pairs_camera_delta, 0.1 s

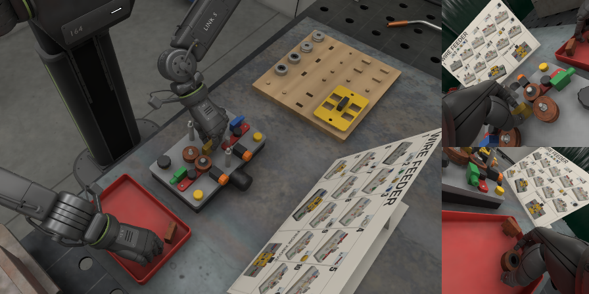R -159 216 773, 1 57 82, 99 8 -7, 30, tips 12 10 105, 12 68 105, 5 37 62, -8 34 56, -18 33 50. L -27 -7 857, 0 57 82, -74 -55 38, 3, tips 13 -29 104, 13 -50 105, 6 -38 52, -9 -35 47, -18 -35 43. Base. Camera 778, 0 -58 -82

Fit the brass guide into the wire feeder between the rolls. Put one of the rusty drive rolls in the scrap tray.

R: position x=+0 y=+0 z=+0 grip=+1 thumb thumb_x=+0 thumb_y=+0 thumb_z=+0 index index_x=+0 index_y=-1 index_z=+0 middle middle_x=+0 middle_y=+0 middle_z=+0 ring ring_x=+0 ring_y=+0 ring_z=+0 little little_x=+0 little_y=+0 little_z=+0 | L: position x=+0 y=+3 z=+5 grip=-1 thumb thumb_x=+0 thumb_y=+1 thumb_z=+0 index index_x=+0 index_y=-1 index_z=+0 middle middle_x=+0 middle_y=+0 middle_z=+0 ring ring_x=+0 ring_y=+1 ring_z=+0 little little_x=+0 little_y=+0 little_z=+0 | base forward=+0 left=+0 turn_left=+0.0
